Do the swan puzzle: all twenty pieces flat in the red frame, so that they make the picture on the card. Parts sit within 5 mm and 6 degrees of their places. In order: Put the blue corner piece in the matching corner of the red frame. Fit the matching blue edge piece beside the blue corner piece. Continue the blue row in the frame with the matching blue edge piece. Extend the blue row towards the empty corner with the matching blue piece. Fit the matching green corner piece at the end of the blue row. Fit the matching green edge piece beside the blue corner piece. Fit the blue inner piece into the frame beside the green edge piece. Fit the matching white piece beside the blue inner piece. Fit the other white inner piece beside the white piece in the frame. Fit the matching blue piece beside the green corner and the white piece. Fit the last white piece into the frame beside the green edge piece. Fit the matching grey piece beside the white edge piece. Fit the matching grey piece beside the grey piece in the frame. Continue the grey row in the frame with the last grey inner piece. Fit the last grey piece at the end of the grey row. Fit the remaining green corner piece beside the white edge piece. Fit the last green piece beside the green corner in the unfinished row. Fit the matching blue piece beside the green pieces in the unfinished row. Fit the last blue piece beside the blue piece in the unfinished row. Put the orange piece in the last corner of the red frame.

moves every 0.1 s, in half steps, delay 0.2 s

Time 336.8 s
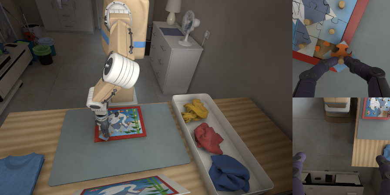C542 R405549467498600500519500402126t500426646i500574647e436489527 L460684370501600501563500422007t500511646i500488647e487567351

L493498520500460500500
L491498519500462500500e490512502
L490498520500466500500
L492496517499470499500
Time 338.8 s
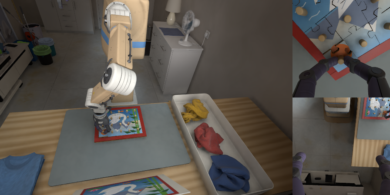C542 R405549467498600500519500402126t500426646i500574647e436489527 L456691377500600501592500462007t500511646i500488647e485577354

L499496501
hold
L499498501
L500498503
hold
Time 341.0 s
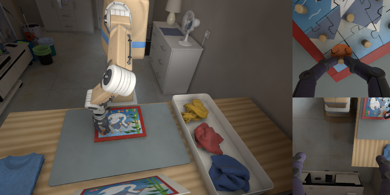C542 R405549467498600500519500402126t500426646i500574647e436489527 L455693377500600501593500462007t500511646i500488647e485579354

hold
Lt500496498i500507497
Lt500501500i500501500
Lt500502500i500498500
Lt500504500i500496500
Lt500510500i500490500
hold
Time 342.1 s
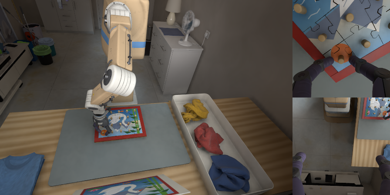C542 R405549467498600500519500402126t500426646i500574647e436489527 L455693377500600501593500462029t500523646i500478647e485579354

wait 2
L500490503
L500480503
L501472501
L501470501
L501470501
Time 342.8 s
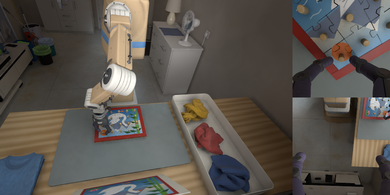C542 R405549467498600500519500402126t500426646i500574647e436489527 L455690377500600501593500462029t500523646i500478647e485578354

L500474503
L503484503
L502492504
hold
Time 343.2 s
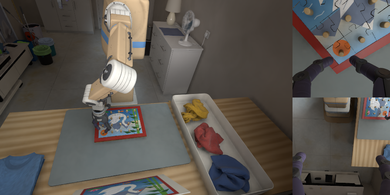C542 R405549467498600500519500402126t500426646i500574647e436489527 L455685377500600501593500462029t500523646i500478647e485573352

hold
hold
L496482502t500507500i500492500
L490466502t500505500i500495500
L480454501t500516500i500484500
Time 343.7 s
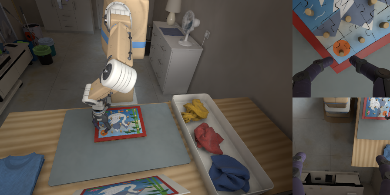C542 R405549467498600500519500402126t500426646i500574647e436489527 L455684377500600501593500462032t500525646i500476647e485572352

L469450502t500504500i500496500
L462444501t500513500i500486500
L456442501t500504500i500495500
L451442501t500515500i500484500
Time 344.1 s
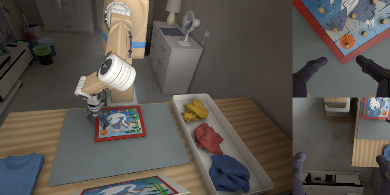C542 R405549467498600500519500402126t500426646i500574647e436489527 L449674377500600501593500462054t500536647i500465647e484568351

L445444502t500504499i500495499
L442448502t500514499i500485499
L443452500t500506500i500493500e459512504
L446456500t500517500i500483500
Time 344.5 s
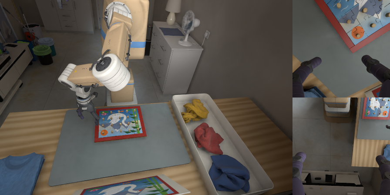C542 R405549467498600500519500402126t500426646i500574647e436489527 L439664377500600501593501462074t500546646i500455647e480569351

L449460500t500520501i500477500e455500503
L458468502
L465474501t500508500i500489499e466490502
L475480501t500504499
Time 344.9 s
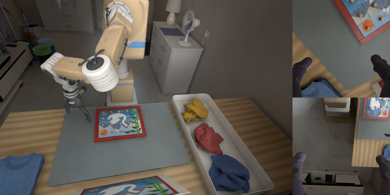C542 R405549467498600500519500402126t500426646i500574647e436489527 L426655376500600501593500462125t500570647i500428647e470570351

L484486499
L495494503
hold
hold
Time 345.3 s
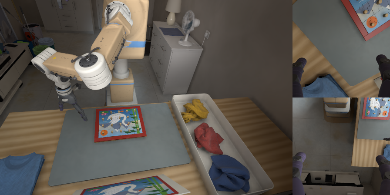C542 R405549467498600500519500402126t500426646i500574647e436489527 L422652376500600501593500462126t500574646i500426647e466569352

hold
hold
hold
hold
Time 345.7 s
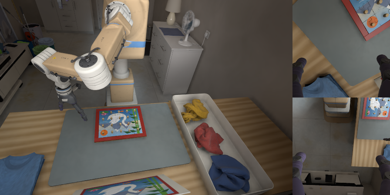C542 R405549467498600500519500402126t500426646i500574647e436489527 L422652376500600501593500462126t500575646i500426647e466569352

hold
hold
hold
hold
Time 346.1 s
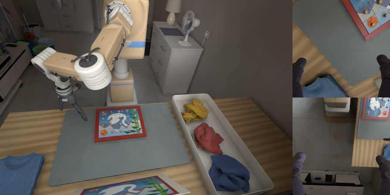C542 R405549467498600500519500402126t500426646i500574647e436489527 L422653376500600501593500462126t500575646i500426647e466569352

done
